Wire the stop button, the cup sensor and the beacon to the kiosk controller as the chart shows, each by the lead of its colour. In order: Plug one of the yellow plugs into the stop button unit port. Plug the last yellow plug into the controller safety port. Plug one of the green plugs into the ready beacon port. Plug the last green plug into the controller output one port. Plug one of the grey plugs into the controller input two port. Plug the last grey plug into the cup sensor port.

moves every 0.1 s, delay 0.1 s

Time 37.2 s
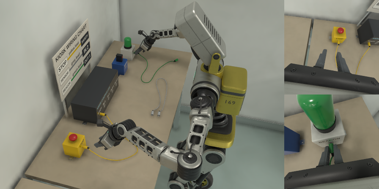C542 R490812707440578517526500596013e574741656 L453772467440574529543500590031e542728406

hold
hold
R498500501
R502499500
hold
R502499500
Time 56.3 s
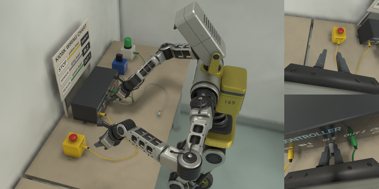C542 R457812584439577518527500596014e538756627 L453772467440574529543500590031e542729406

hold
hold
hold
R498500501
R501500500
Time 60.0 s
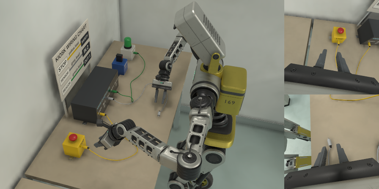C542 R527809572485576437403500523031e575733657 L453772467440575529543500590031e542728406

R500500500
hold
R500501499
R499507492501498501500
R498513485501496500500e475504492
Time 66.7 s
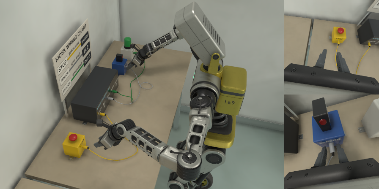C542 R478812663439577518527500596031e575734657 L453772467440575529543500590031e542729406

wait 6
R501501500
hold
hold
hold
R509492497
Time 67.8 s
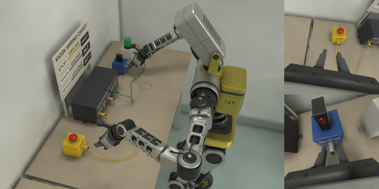C542 R479812664439577518527500596031e575734657 L453772467440575529543500590031e542729406

R519483493
R527474484500500502500e533489507
R529469474501500503540
R527467466501500504540
R524467462501500505540
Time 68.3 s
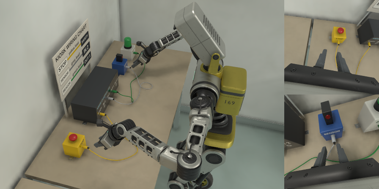C542 R489802657437575518527500596035e588731659 L453772467440575529543500590031e542729406

R520468460501500505540
R517469458501499504535
R514473459501499504500
R512477463501500504500
R509482471
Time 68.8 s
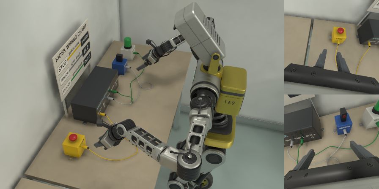C542 R499786636431569520527500596110e599730659 L453772467440574529543500590031e542729406

R506487479500500502500
R502493489
R501498496
hold
R500500500
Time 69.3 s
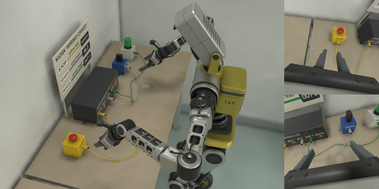C542 R502780626428567520527500596110e597730659 L453772467440575529543500590031e542729406

hold
hold
R499500500
hold
hold
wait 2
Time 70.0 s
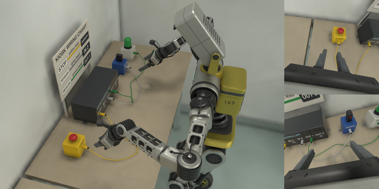C542 R502780626428567520527500596110e597730659 L453772467440575529543500590031e542729406

hold
hold
hold
hold
hold
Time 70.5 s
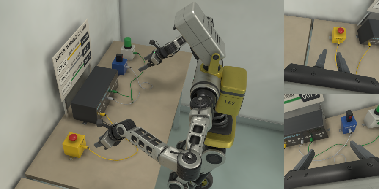C542 R502780626428567520527500596110e597730659 L453772467440575529543500590031e542729406

done
